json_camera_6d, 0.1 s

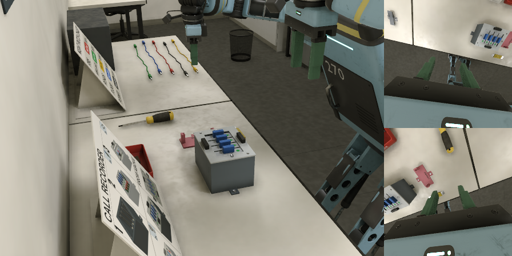R 7 -233 1391, 4 88 48, -5 -47 88, 48. L 222 -120 813, 3 88 48, -26 -45 85, 60. Base. Camera 702, -4 -88 -48
{"right": {"position": [0.007, -0.233, 1.391], "rotation": [-0.998, 0.057, -0.028, -0.052, -0.473, 0.879], "gripper": 0.048}, "left": {"position": [0.222, -0.120, 0.813], "rotation": [-0.964, 0.155, -0.215, -0.262, -0.453, 0.852], "gripper": 0.060}, "base": [0.000, 0.000, 0.000]}

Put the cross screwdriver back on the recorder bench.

{"done": true}
